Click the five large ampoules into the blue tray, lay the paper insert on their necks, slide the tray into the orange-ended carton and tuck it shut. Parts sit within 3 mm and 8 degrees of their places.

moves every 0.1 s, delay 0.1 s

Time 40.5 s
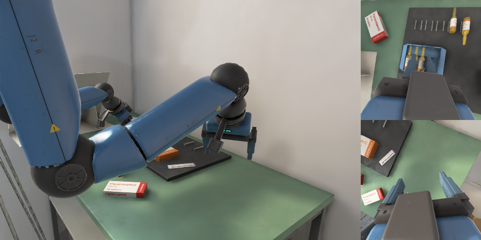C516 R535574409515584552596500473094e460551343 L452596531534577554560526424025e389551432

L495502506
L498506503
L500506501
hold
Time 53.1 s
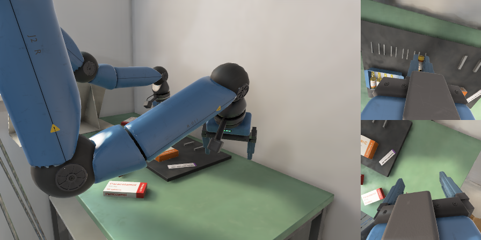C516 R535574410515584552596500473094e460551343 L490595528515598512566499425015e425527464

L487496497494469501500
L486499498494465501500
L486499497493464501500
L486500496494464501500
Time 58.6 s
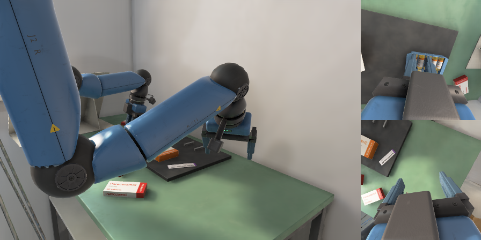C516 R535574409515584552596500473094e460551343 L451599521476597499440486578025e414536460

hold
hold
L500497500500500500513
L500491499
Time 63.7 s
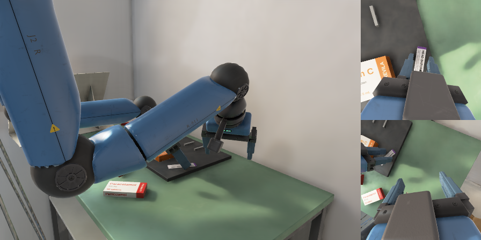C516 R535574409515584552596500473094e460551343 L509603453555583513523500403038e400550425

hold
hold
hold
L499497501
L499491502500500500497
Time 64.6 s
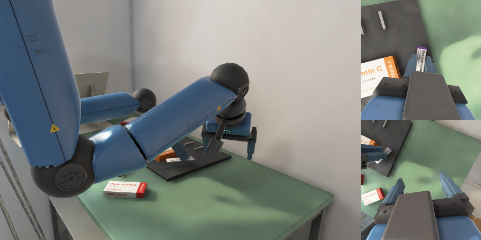C516 R535574409515584552596500473094e460551343 L508596455554583513525500403024e399550425

L480491535494478508500
L475498542493471509500
L473501545494467509500
L473501546496467509500
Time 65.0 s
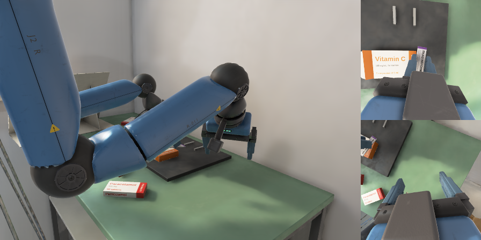C516 R535574409515584552596500473094e460551343 L499591469539590520555495416024e402549428

L472501546499467508500
L472500546501466507500
L472500546502465506500
L472500546504465505500
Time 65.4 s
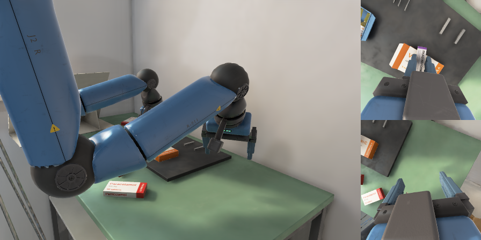C516 R535574409515584552596500473094e460551343 L486591489515594531589501454024e407547434

L473499546507466504500
L473499545509467503500
L472499545511467503500
L472498545513468502500
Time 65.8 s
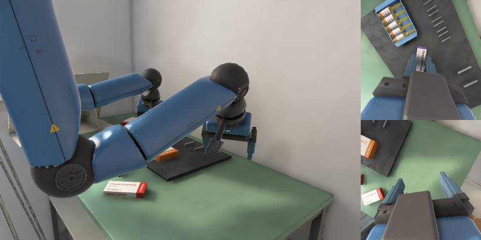C516 R535574409515584552596500473094e460551343 L473591509491591540600508505024e412544441

L474498544514470500500
L476500542514473500500
L480501536512480500500
L486502525508488500500
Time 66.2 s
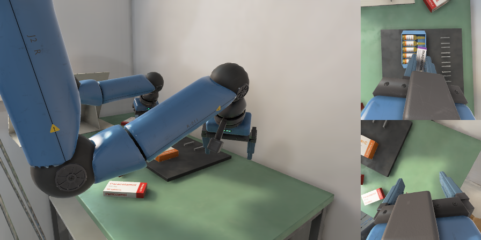C516 R535574409515584552596500473094e460551343 L460591528468582548586505550024e417539450

L492502514505494500500
L496501505
hold
hold
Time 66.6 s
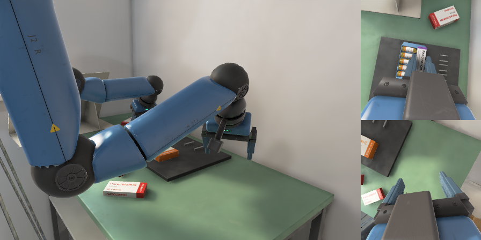C516 R535574410515584552596500473094e460551343 L456592535462578550580500560024e419537453

hold
hold
L500505501
L499510501
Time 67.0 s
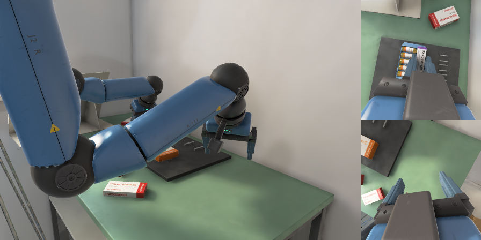C516 R535574410515584552596500473094e460551343 L456592535462578550580500560024e418537453

L499512501
L500512500
L501508499
L502503497
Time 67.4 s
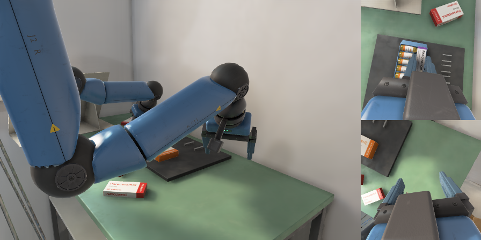C516 R535574410515584552596500473094e460551343 L456597535462578550580500560024e419537454

hold
L500500498
L500500499
hold
hold
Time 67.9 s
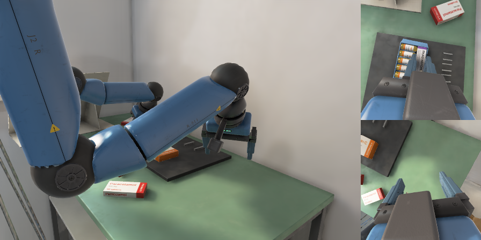C516 R535574409515584552596500473094e460551343 L456598535462578550580500560024e419537454

L500500500500500500507
hold
hold
hold
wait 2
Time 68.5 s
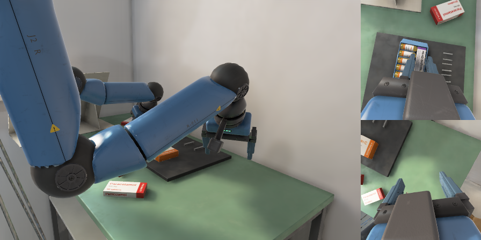C516 R535574409515584552596500473094e460551343 L456598535462578550580500560031e419537454

L500498500
L499494501
L499490501
L499492501
hold
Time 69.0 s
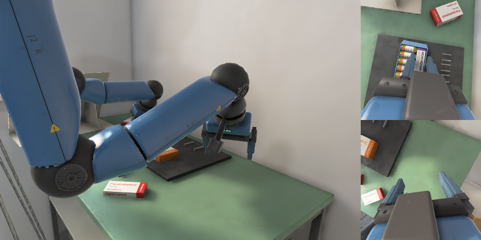C516 R535574410515584552596500473094e460551343 L456596535462578550580500560031e419537453

hold
hold
R495502507499497500500 L499496500499500499540
R488504517497493499500 L497492501497500498540
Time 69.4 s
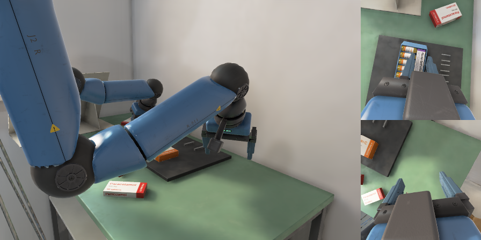C516 R535574410515584552596500473094e460551343 L456595535462578550580500560031e419537453

R480508530495488499500 L495491502492500494540
R472511541494483499500 L492493503485500490540
R467513548493480498500 L490498503478500486540
R466513551493479499500 L490501502473500482537
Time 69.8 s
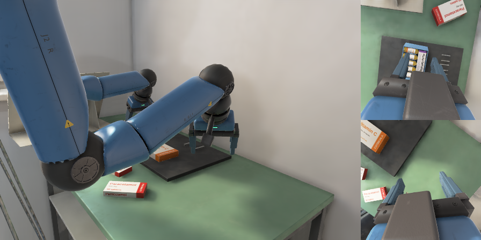C516 R525578424506588547600497494094e462551347 L453591536473589536580500560064e415538455

R466513551494479500500 L490501502471501480500
R466513550495478500500 L490499502470501480500
R466513550496478500500 L491498500471500480500
R466513550497478501500 L492498500474500482500
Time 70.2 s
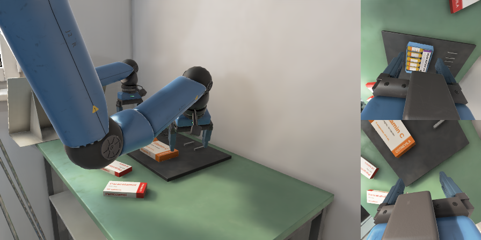C516 R509584446493592539596496527094e466548359 L449592536503600495581501559091e409534467

R466513550498478502500 L493498501480500487500
R468512547499479502500 L495497501487500491500
R475509537500484501500 L498498500494500495500
R483505525500489501500
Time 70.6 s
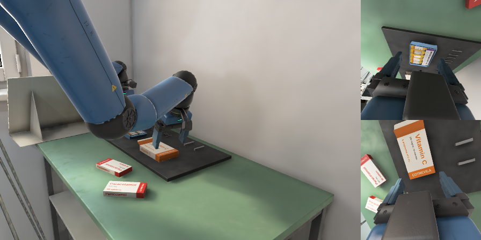C516 R493590467480593531582499557094e469541376 L446591537522593470581500559094e405526480

R491502513500494501500
hold
L500500499
R500500500501500500500
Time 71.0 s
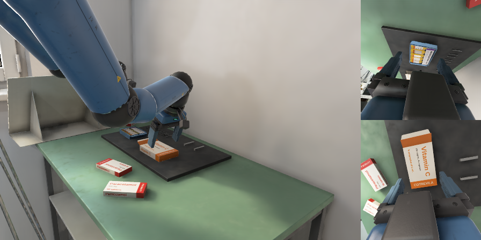C516 R490591472477593529578500563094e470537383 L446591536522593470581500559094e404525481

hold
hold
hold
R500503501 L501504499
R500509502 L503509498
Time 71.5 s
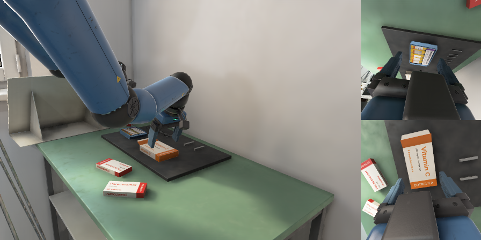C516 R490591472476593529578500563094e470537382 L446591537522593470581500559094e404525480

R499514503 L504515497
R499517504 L505519498
R499517503 L504519498
R498514502 L503515498
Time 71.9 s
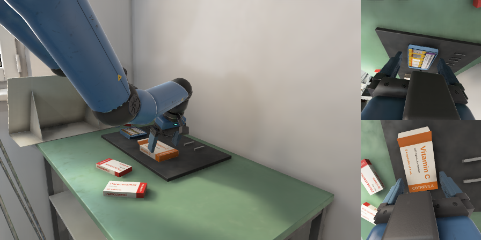C516 R489597474476593529578500563094e470536384 L448597535522593470581500559094e406524481

R499510501 L501510498
R499506500 L500505500
L500502500
R500500500
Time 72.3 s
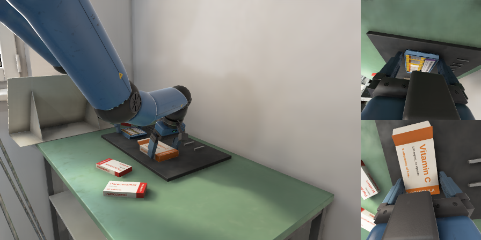C516 R489602474476593529578500563094e470535385 L449602535522593470581500559094e407522483

hold
hold
R500500500500500500497
R500500500500500500496
hold
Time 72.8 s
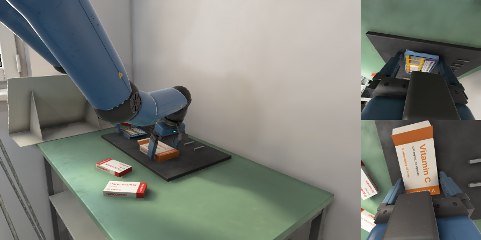C516 R489602474476593529578500563094e470535385 L449603535522593470581500559094e407522483

R500499500500500500497
hold
R499500499500500500497
R499500499
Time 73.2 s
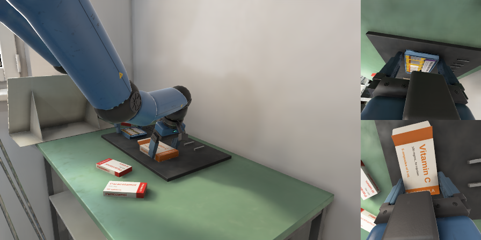C516 R489602474476593529578500563087e470535385 L449603535522593470581500559094e407522483

R500500500500500500497
hold
hold
hold
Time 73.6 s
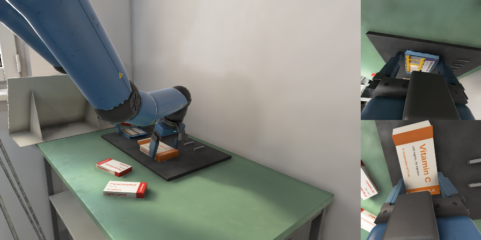C516 R489602474476593529578500563083e470535385 L449603535522593470581500559094e407522483

hold
L500500500500500500482
hold
hold
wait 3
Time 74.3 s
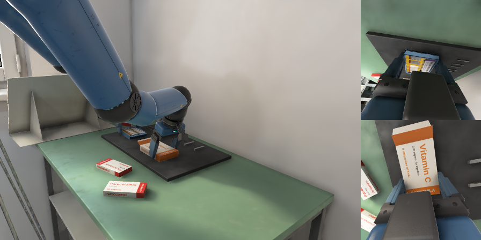C516 R489602474476593529578500563083e470535385 L449603535522593470581500559079e407522483

R501498499 L502497499
R502495499 L504494496500500500496
R509493496 L511491487500499500500
R519492492 L522490476
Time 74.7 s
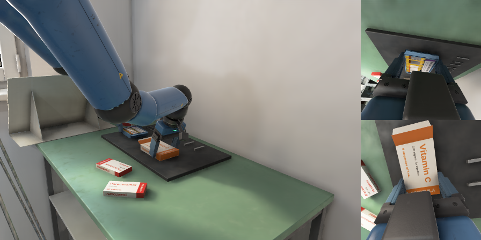C516 R490601474476593529578500563083e471535385 L450601534522593470581500559079e407523482

R529494489 L532493465500498500500
R537498486 L539497458499497500500
R535503486 L539499458499498500500
R525505491 L533499465500498500500
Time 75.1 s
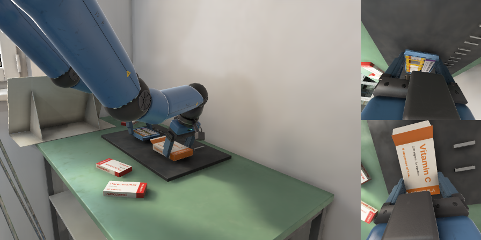C516 R503600469476593529578500563083e476534384 L466599519523593471579500562079e410532470

R513506496 L522500476
R504505498 L510500488
R500503500 L503500496499500499500
hold
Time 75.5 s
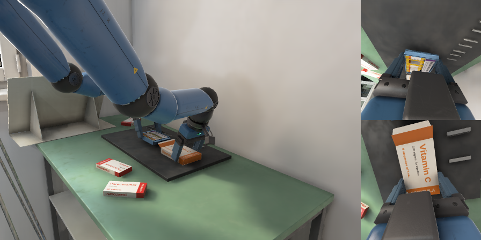C516 R509602468476593529578500563083e480532385 L474599510523593471578500563079e413535463

hold
hold
L501502498
L502505497
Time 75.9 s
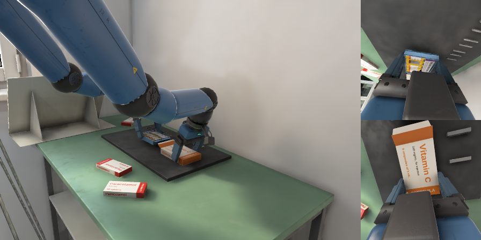C516 R509602468476593529578500563083e480532385 L474599510524593471578500563079e413534464

L504507493
L507506489
L510504485
L512501484
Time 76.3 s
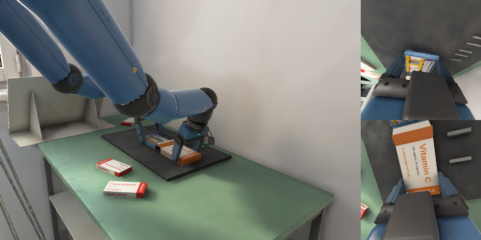C516 R509602468476593529578500563083e480532385 L477602506523593471578500563079e414535462

L511500486
L509500487
L509500488
L509499488
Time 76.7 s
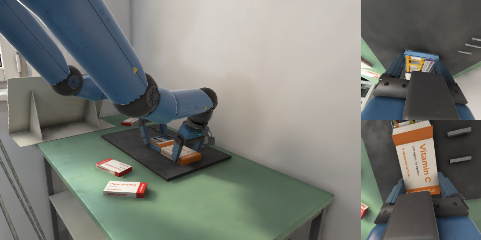C516 R509602468476593529578500563083e480532385 L483602500523593471578500563079e416536458

L510499486
L511500485
L511500485
L510499487
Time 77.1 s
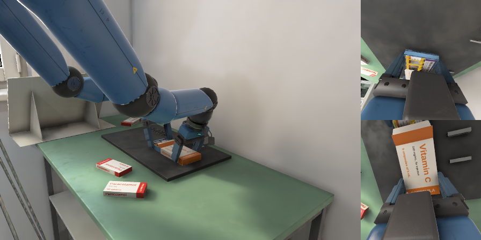C516 R509602468476593529578500563083e480532385 L487602494523593471578500563079e417537456

L507499490
L505500493
hold
hold
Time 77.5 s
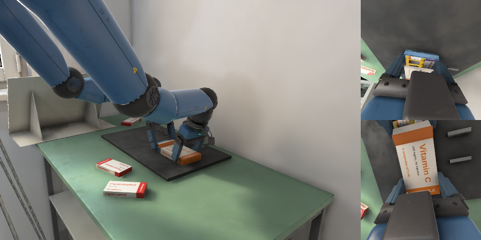C516 R509602468476593529578500563083e480532385 L490602490524593471578500563079e418537454

hold
L500499500500500500514
L500499500500500500509
hold
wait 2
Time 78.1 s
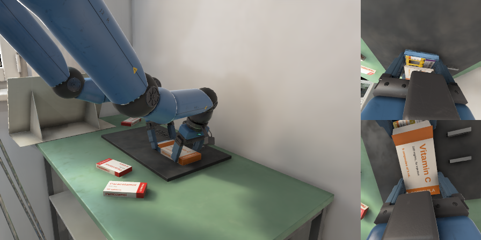C516 R509602468476593529578500563083e480532385 L490602491524593471578500563086e418537454

hold
L497497503
L492491510
L488487515
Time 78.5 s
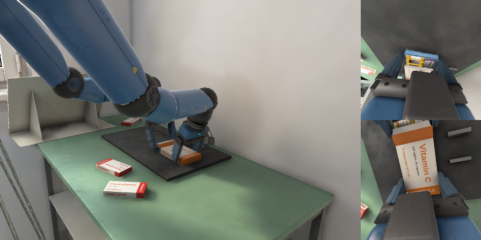C516 R509602468476593529578500563083e480532385 L488600493524593471578500563088e417537455

L487486516
L490490512
L495496506
hold
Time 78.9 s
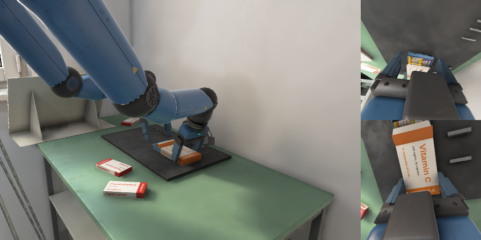C516 R509602468476593529578500563083e480532385 L484597497524593471578500563088e415537457

L501499499
hold
L500500500500505497460
L499500501502514493460
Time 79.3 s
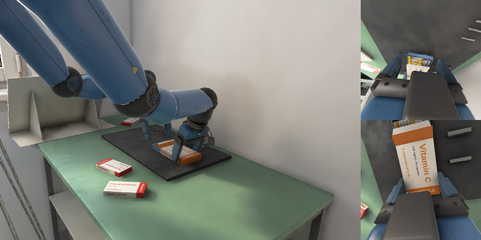C516 R509602468476593529578500563083e480532385 L484596497524592470578500562088e416537457

L498500502504525489460
L498501502505536484500
L498501503506542479460
L498501503508543477460
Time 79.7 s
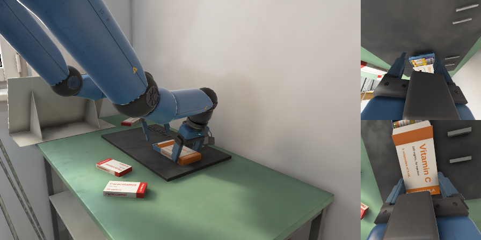C516 R509602468476593529578500563083e480532385 L484597498529589464596474514058e415536459

L498501503509542477460
L498501502509542476460
L498501502509539477460
L498501503509532479465
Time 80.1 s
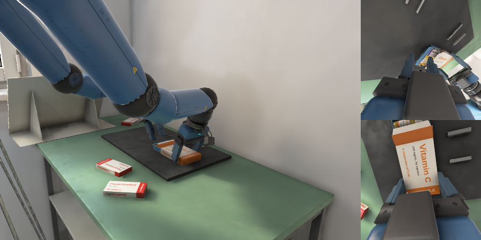C516 R509602468476593529578500563083e480532385 L483597499534584457575448459028e414535462

L498504501506522485500
L499510500503510493500
L502511498500502498500
L505506493498500499500
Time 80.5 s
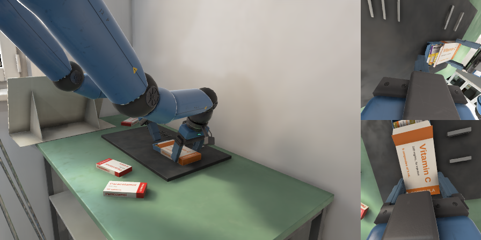C516 R509602468476593529578500563083e480532385 L482601500537581454551441437000e414533465

L508502488497500498500
L510501485495500496500
R500499499501500501500 L512499482494500496500
R501498500503500503500 L514496480495500496500
